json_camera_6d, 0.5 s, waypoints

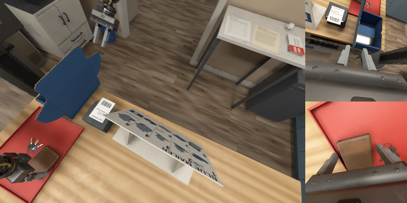R -499 275 538, -7 43 90, -85 -50 17, 105. L -247 -275 593, -40 84 35, -90 -44 4, 33. Base. Camera 677, 7 -42 -90
{"right": {"position": [-0.499, 0.275, 0.538], "rotation": [-0.525, 0.753, -0.396, -0.849, -0.500, 0.172], "gripper": 0.105}, "left": {"position": [-0.247, -0.275, 0.593], "rotation": [-0.194, 0.300, -0.934, -0.895, -0.443, 0.044], "gripper": 0.033}, "base": [0.000, 0.000, 0.000]}

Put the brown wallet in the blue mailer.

{"right": {"position": [-0.500, 0.281, 0.550], "rotation": [-0.525, 0.753, -0.396, -0.848, -0.501, 0.172], "gripper": 0.105}, "left": {"position": [-0.247, -0.275, 0.593], "rotation": [-0.194, 0.300, -0.934, -0.895, -0.443, 0.044], "gripper": 0.033}, "base": [0.000, 0.000, 0.000]}
